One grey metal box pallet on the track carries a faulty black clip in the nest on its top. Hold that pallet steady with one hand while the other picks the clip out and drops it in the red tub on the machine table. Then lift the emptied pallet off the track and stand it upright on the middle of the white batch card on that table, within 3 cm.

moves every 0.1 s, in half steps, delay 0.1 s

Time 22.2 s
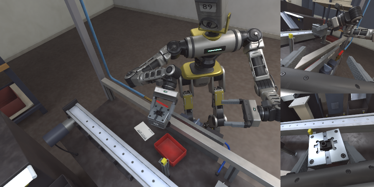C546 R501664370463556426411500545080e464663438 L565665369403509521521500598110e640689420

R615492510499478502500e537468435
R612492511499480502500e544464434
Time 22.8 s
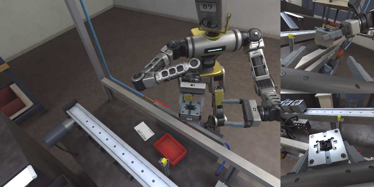C546 R534663373480556420403500525080e477651420 L565665369403509521521500598110e640689420

R533492505499494502500e517482485 Le500498500
R516492504e507488492
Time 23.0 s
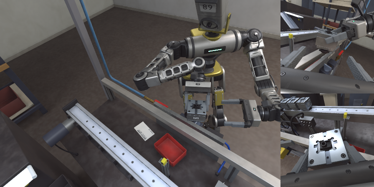C546 R539663373481556419402500522080e479649418 L565665369403509521521500598110e640689420

hold
R499494502498500499500
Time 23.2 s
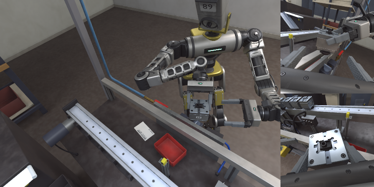C546 R540663373482556419402500521080e479649418 L565665369403509521521500598110e640689420

hold
L499498502
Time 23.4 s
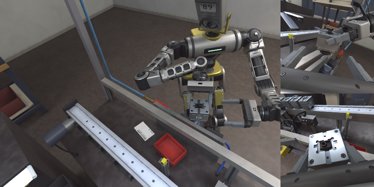C546 R540663373483556419402500521080e479649418 L565665369403509521521500598110e640689420

L490498504
L478498506
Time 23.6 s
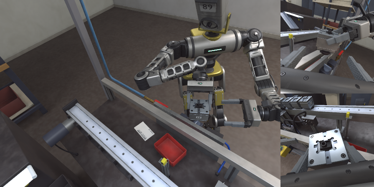C546 R540663373483556419402500521080e479649418 L565665369403509521521500598110e640689420

L461500510e472504504
L449500514
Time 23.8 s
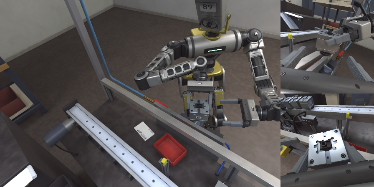C546 R540663373483556419402500521080e479649418 L560665370403509521521500598110e637689420

L439500516
L437502515
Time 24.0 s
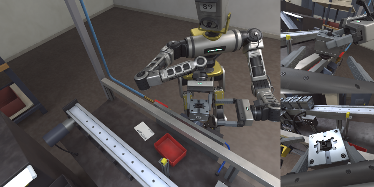C546 R540663373483556419402500521080e479649418 L556665371403509521521500598110e633690420

L440502514499498502500
L447502513
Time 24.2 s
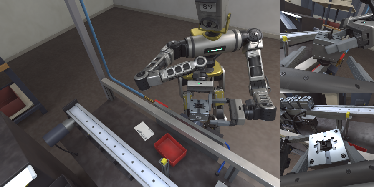C546 R540663373483556419402500521080e479649418 L547666373403508521521500598110e630690421

L456504512
L466504510
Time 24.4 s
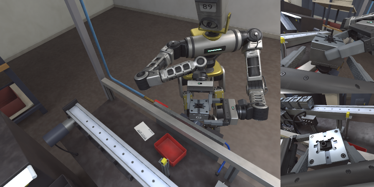C546 R540663373483556419402500521080e479649418 L542666374402508521521500598110e627690421

L476502505
L485502505
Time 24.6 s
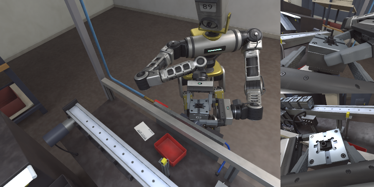C546 R540663373483556419402500521080e479649418 L539666374402508521521500598110e625690421

hold
hold
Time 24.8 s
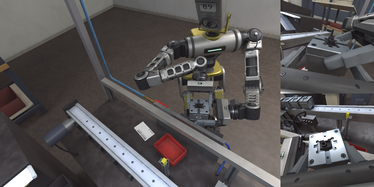C546 R540663373483556419402500521080e479649418 L538667375402508521521500598110e625690421

L500498500500500500460
L500498500500500500460
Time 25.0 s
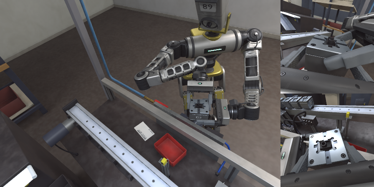C546 R540663373483556419402500521080e479649418 L538667375402508521521500598089e625690421

L499498502500500500460
L501498503500500500490
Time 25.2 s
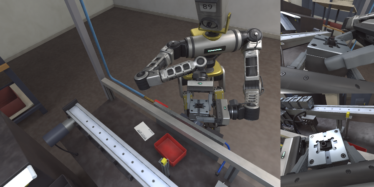C546 R540663373483556419402500521080e479649418 L538667375402508521521500598080e625690421

L501498503500500500490
L501498503500500500490
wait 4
